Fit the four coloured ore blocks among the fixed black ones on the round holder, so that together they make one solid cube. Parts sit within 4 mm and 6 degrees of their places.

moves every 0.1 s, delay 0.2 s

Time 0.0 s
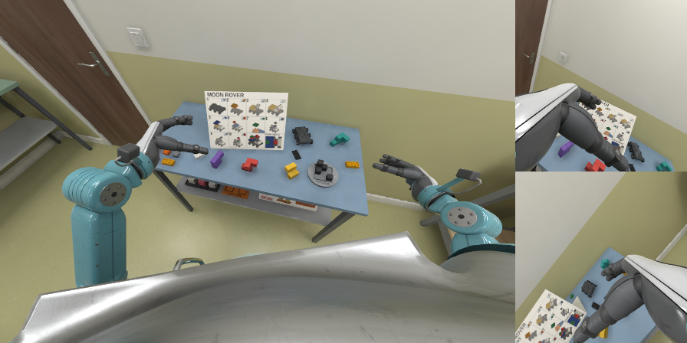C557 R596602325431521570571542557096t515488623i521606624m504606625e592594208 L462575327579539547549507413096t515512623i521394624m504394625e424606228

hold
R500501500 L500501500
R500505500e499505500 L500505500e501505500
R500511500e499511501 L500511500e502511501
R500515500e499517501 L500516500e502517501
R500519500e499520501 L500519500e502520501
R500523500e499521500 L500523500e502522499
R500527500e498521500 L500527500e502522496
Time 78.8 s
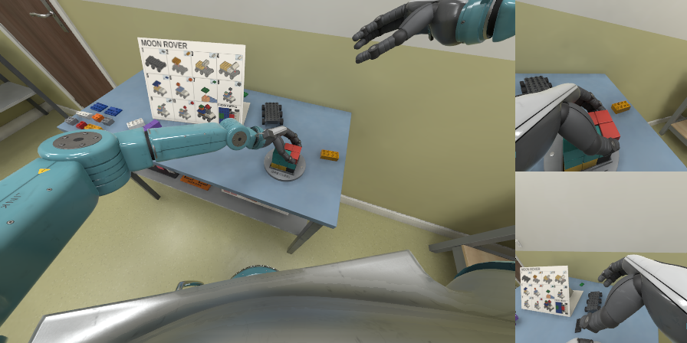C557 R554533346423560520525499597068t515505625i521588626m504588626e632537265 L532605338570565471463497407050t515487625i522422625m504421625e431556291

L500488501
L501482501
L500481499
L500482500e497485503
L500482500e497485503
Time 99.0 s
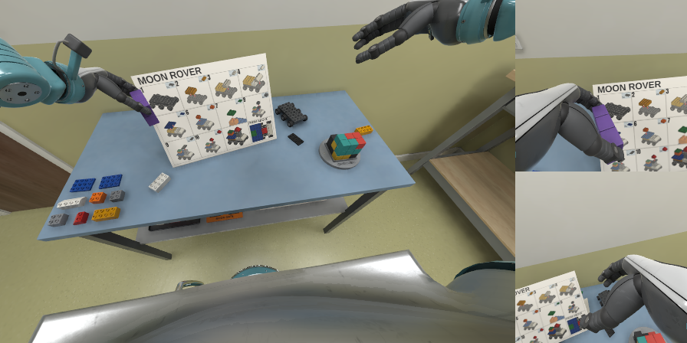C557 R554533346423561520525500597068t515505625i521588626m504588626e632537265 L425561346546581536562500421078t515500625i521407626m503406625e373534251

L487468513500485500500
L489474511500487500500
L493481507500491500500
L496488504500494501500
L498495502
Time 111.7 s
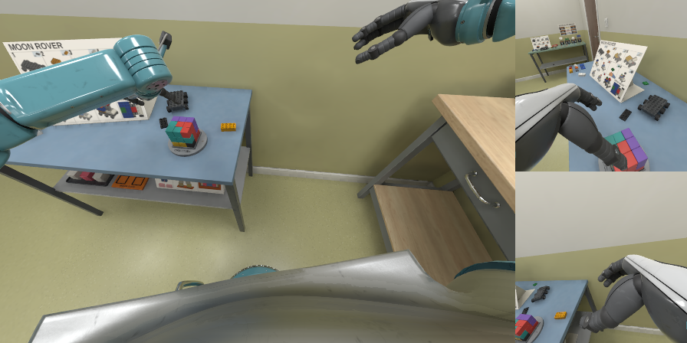C557 R554534346423561520525500597068t515505625i521588626m504588626e632537265 L429573360505583556600500491096t515509624i521398625m504398626e399537282

done
